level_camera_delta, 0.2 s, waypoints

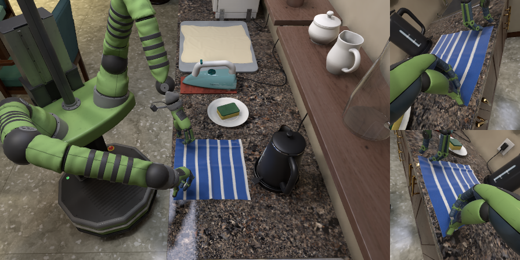R -54 955 525, -4 100 -4, 70 5 71, 28, tips 15 19 147, 23 63 144, 6 62 144. L -52 956 781, -3 100 4, -71 -5 70, 27, tips 15 -20 147, 23 -62 144, 6 -62 143. Camera 991, 1 76 65, 100 -1 0

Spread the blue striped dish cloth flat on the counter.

R502513499499500499501t500499500i500500500m500501500 L501512497500502500499t500500500i500499500m500499500
